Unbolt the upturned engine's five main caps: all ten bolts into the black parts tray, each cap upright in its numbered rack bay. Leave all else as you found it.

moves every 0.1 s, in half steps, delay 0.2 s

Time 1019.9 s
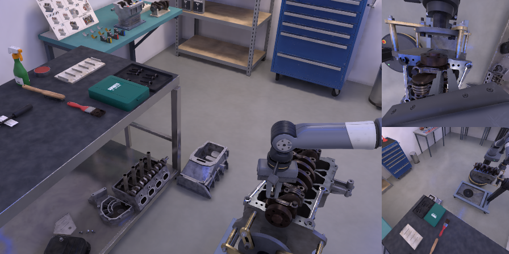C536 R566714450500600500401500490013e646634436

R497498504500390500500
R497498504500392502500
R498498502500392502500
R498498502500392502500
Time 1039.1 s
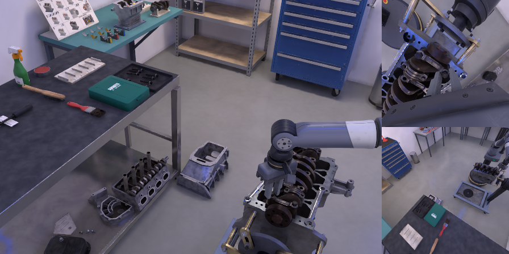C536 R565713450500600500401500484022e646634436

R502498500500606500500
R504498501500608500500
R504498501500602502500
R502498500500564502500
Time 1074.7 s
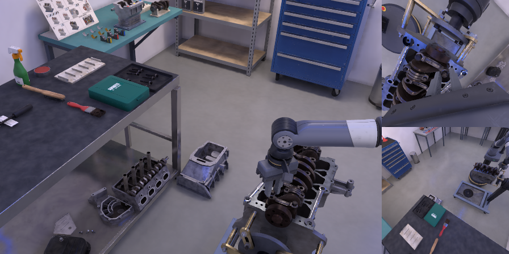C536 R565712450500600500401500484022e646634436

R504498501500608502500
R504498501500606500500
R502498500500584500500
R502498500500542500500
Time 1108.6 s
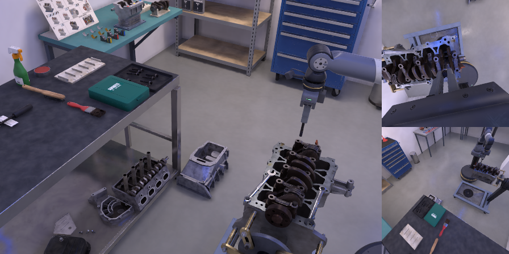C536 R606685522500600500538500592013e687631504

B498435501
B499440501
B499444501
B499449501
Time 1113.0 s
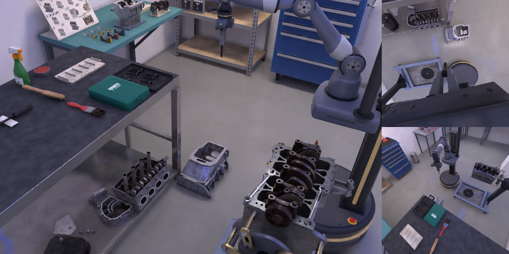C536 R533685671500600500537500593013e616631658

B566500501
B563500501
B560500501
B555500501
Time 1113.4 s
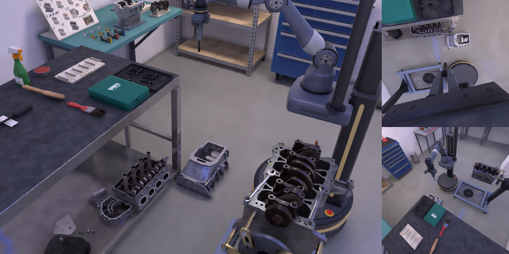C536 R506685684500600500537500593013e590631671

B550500500
B543500500
B538500500
B531500500
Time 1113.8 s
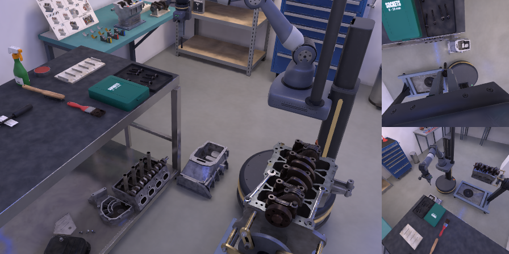C536 R487685693500600500537500593013e571631681

R504498501 B523500500
B516500501
B508500500
hold
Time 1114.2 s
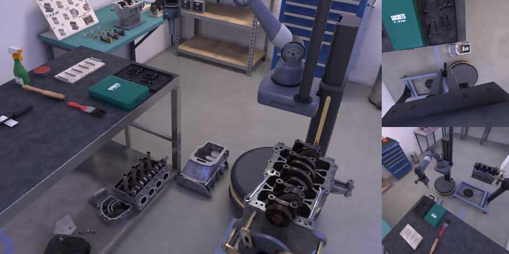C536 R477685698500600500536500593013e561631686

hold
hold
hold
R483510506501500508500
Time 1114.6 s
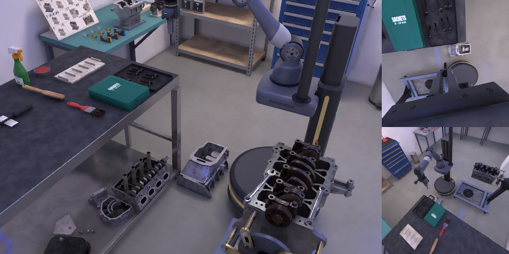C536 R477685698500600500536500593013e561631686

R462524511502502516500
R437540520503502525500
R420550528506502531500
R413554533507504535500
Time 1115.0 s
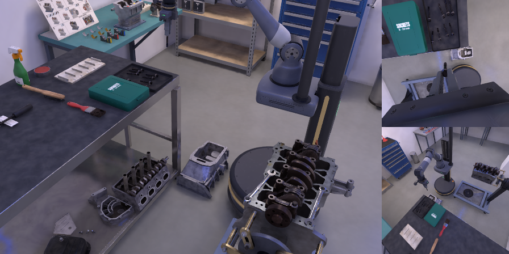C536 R469690700490599501537503593013e558634687

R415552535507504537500
R416552537507502539500
R418552540507502539500
R420552538507504539500
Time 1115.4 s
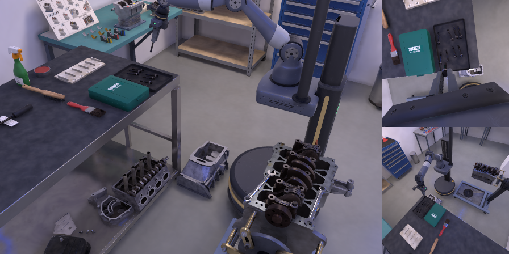C536 R450703708465593506538508592013e553640689

R425554536507504537500
R429558535507502537500
R431562535507502537500
R439572532507504535500
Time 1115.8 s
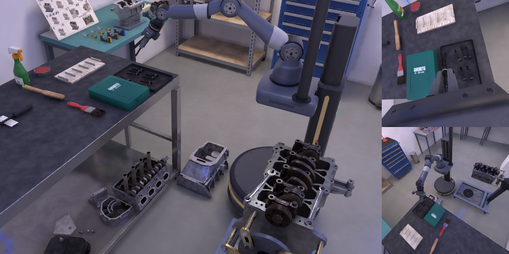C536 R433715715442580512537513592013e548649692

R448580529506504531500
R461588523505502525500
R474588517504500519500
R487572510503500510500
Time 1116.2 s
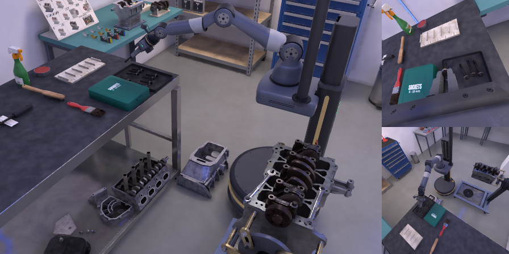C536 R421733722426566516536517592013e542664695

R495554505
R500542502502500502500
R504538501
R504528501
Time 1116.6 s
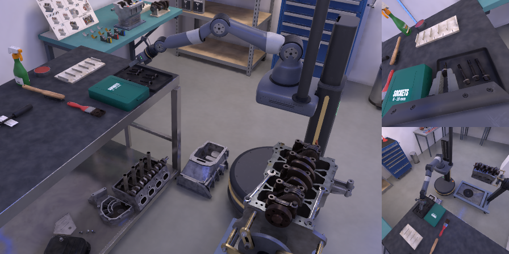C536 R419748723423562517535518592013e539675696

R504520503
R504510503
hold
hold
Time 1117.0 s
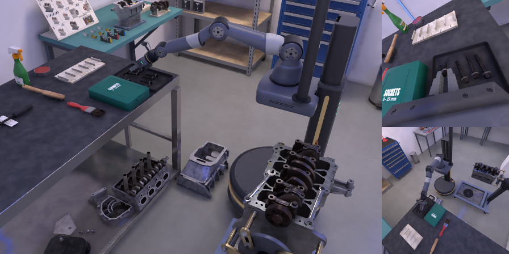C536 R419752723423562517535518592013e538678696

hold
R502498500500500500514
R502498500500500500511
hold
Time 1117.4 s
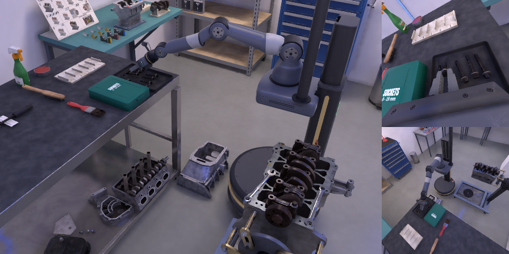C536 R419752723423562517535517592023e538678696

hold
hold
hold
hold
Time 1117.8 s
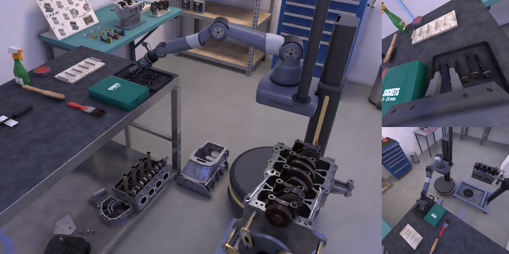C536 R419752723423562517535517592024e538678696

hold
R502474500498502502500
R504446501494504501500
R508416497482514500500
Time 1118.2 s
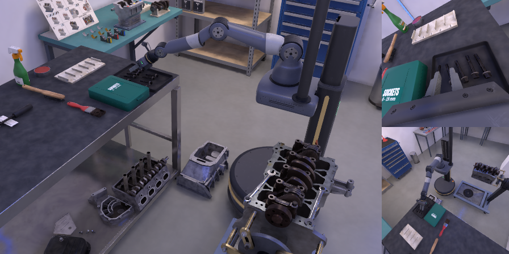C536 R419750723423562517535518592024e538677696

R513400492468524500497
R524398485452540500507
R535412478438552498500
R541428477432560497500
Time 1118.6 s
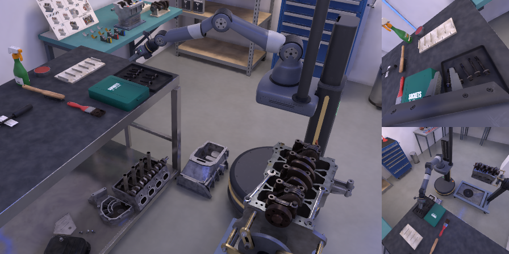C536 R422729721427566516554542573021e542662695

R545444478432564495500
R545454480434566495500
R545458480436568496500
R549466478438570494500
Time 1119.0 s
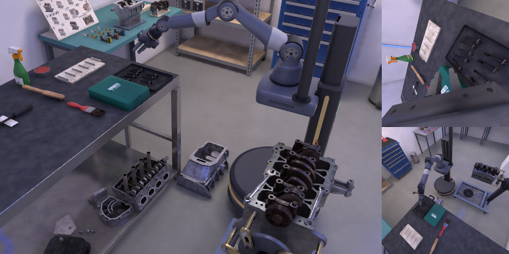C536 R430718716435575514575562521021e548649692

R550472476442570494500
R552474477442574494500
R553478479444576493500
R553478479447578491500
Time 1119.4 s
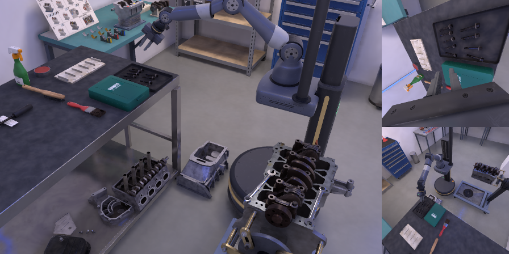C536 R442711711446583510568551447021e553640690

R553478479451578491500
R551480479455580492500
R551482481455580490500
R553482481457582488500
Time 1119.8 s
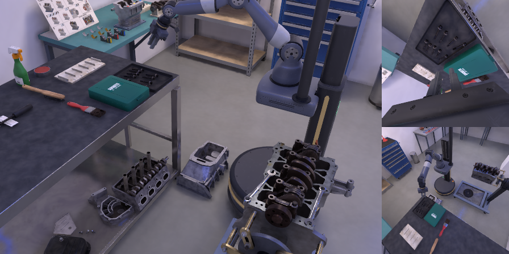C536 R452708707455589508531524408021e559634688

R557484481461584489500
R557486479465584489500
R557488479467586488500
R557488479470586486500
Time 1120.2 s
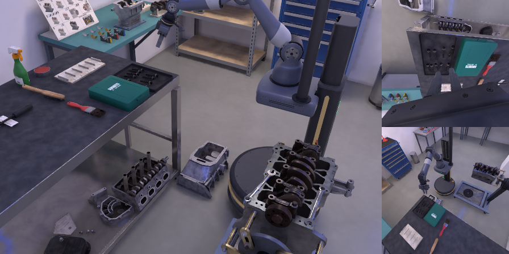C536 R463704702467594505470495405021e564628687

R557488481474586486500
R559486482476590487500
R559488484478590485500
R559486484482590485500
